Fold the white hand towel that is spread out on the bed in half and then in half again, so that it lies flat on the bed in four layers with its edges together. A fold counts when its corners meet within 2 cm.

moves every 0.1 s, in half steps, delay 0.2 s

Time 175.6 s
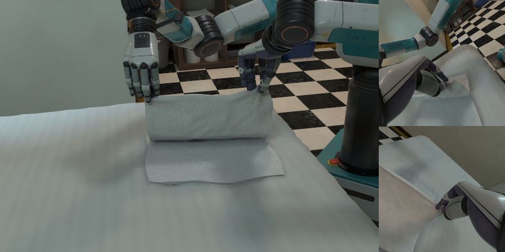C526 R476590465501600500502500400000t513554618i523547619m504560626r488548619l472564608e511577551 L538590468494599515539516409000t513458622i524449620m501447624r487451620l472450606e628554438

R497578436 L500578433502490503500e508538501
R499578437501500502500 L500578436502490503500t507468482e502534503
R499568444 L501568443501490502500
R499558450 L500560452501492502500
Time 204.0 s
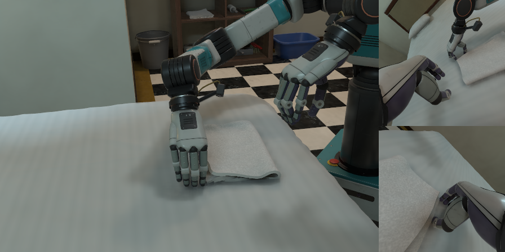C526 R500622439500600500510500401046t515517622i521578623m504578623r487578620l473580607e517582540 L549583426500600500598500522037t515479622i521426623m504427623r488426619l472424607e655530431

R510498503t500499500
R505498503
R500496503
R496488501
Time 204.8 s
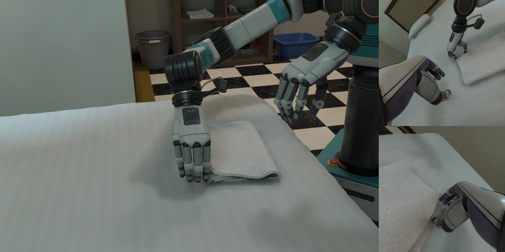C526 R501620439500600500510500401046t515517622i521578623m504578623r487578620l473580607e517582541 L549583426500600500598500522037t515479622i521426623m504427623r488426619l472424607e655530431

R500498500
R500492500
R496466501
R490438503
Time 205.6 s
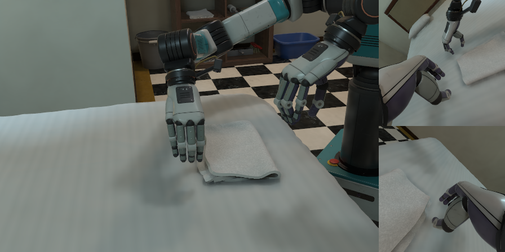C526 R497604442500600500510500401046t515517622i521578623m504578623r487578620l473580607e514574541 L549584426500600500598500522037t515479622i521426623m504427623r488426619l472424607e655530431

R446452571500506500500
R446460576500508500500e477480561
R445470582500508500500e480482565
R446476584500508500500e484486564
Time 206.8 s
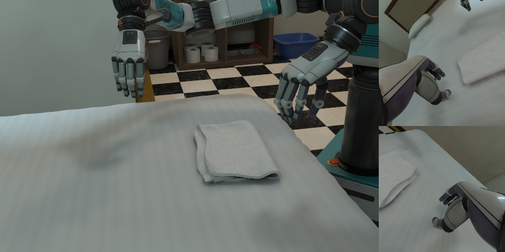C526 R468588484500600500496500400046t515517622i521578623m504578623r487578620l473580607e506567573 L549584426500600500598500522037t515479622i521426623m504427623r488426619l472424607e655530431

R505500496
R526510472501498502500
R550522447503494500500
R565528433503492500500
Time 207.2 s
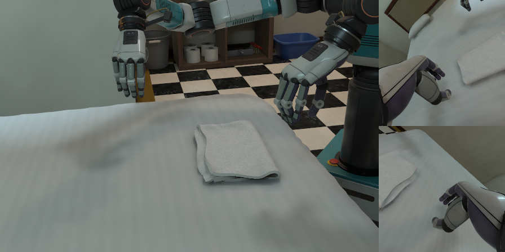C526 R470589482500600500497500400046t515517622i521578623m504578623r487578620l473580607e506568572 L549583426500600500598500522037t515479622i521426623m504427623r488426619l472424607e655530431

R571530428503494500500e505514455
R572532427503494500500e507512451
R571532426503492500500
R572530427503492500500
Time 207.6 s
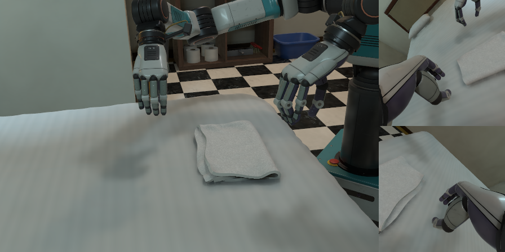C526 R485596467500600503502503400046t515517622i521578623m504578623r487578620l473580607e508571562 L549583426500600500598500522037t515479622i521426623m504427623r488426619l472424607e655530431

R574528429503494500500
R574524429503494500500
R571526428503492500500
R555538441503494500500
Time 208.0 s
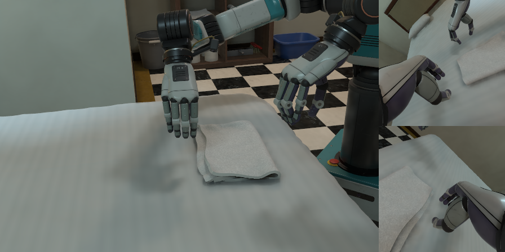C526 R500603451499600506507506400046t515517622i521578623m504578623r487578620l473580607e512575549 L549584426500600500598500522037t515479622i521426623m504427623r488426619l472424607e655530431

R533550458501496502500
R514550479500498500500
R499542493
R492530499e500506503
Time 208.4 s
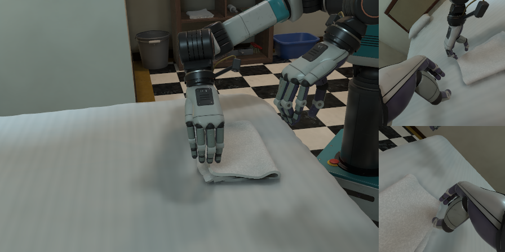C526 R509612441499600508511508401046t515517622i521578623m504578623r487578620l473580607e516579540 L548584426500600500598500522037t515479622i521426623m504427623r488426619l472424607e655530431

R490520497 L500498500
R491508495 L503498500
R492508493
R491508495
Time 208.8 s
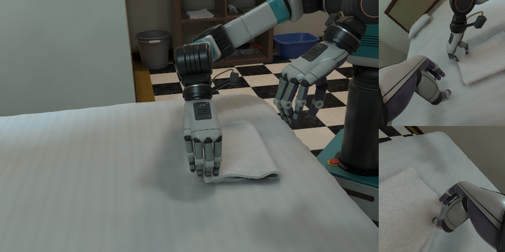C526 R507618440499600507511507401046t515517622i521578623m504578623r487578620l473580607e517579539 L549583426500600500598500522037t515479622i521426623m504427623r488426619l472424607e655530431

R491508495
R493506498 L498498501
R497506500 L498498501
hold
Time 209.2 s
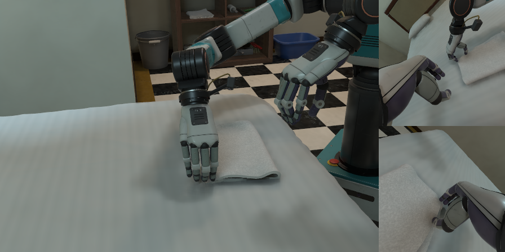C526 R505619439499600507511507401046t515517622i521578623m504578623r487578620l473580607e517580538 L549583426500600500598500522037t515479622i521426623m504427623r488426619l472424607e655530431

hold
hold
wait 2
R498480501
R498458501 Le500490503
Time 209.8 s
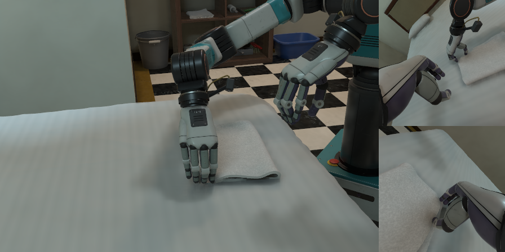C526 R505620439499600507511507401046t515517622i521578623m504578623r487578620l473580607e517580538 L549583426500600500598500522037t515479622i521426623m504427623r488426619l472424607e655530431

R493438508493500501500
R487428518489500499500
R472428535490500497500
R462430548494502499500
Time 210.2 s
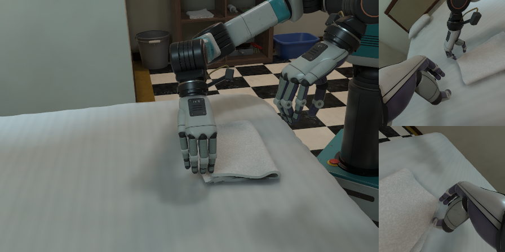C526 R504612439499600505511505401046t515517622i521578623m504578623r487578620l473580607e516577539 L549583426500600500598500522037t515479622i521426623m504427623r488426619l472424607e654529431

R450442560497504500500 L500498500
R447454565499504498500
R442462569500506500500
R442466569500508500500
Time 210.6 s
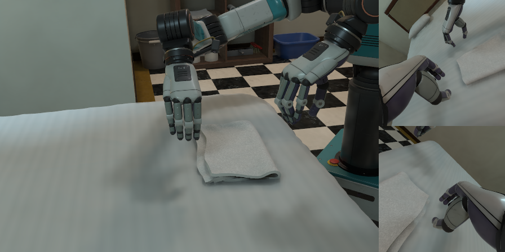C526 R495597451500600500509500400046t515517622i521578623m504578623r487578620l473580607e510572551 L549584426500600500598500522037t515479622i521426623m504427623r488426619l472424607e655529431

R442474572502508499500e484480554 L500498500
R443480573502508499500
R445484575500508500500 L501498502
R446488574500508500500
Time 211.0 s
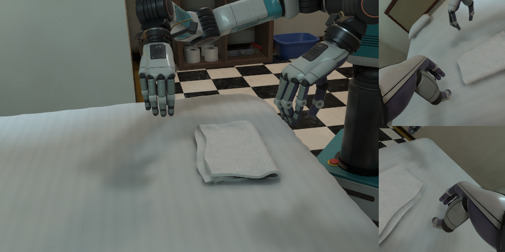C526 R483591464500600500504500400046t515517622i521578623m504578623r487578620l473580607e508570560 L549584426500600500598500522037t515479622i521426623m504427623r488426619l472424607e655530431

R447492568500508500500
R454496557500506500500
R473498534501504502500
R492498512
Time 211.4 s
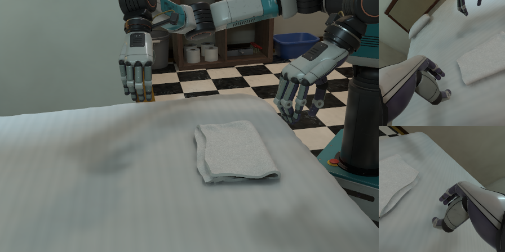C526 R470588481500600499497499400046t515517622i521578623m504578623r487578620l473580607e506567573 L549583426500600500598500522037t515479622i521426623m504427623r488426619l472424607e655530431

hold
hold
hold
hold
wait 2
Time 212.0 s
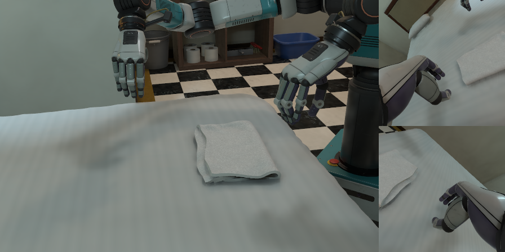C526 R468588484499600500496500400046t515517622i521578623m504578623r487578620l473580607e506567574 L549583426500600500598500522037t515479622i521426623m504427623r488426619l472424607e655530431

hold
hold
hold
hold
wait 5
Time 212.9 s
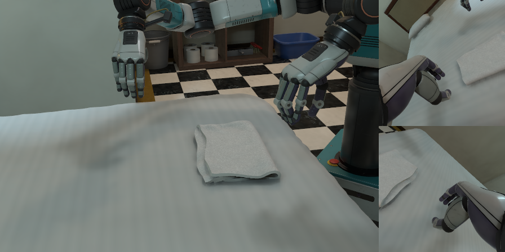C526 R468589484499600500496500400046t515517622i521578623m504578623r487578620l473580607e506567574 L548584426500600500598500522037t515479622i521426623m504427623r488426619l472424607e655530431

R500500500
hold
R502498499
hold
hold
hold
L498498501
done
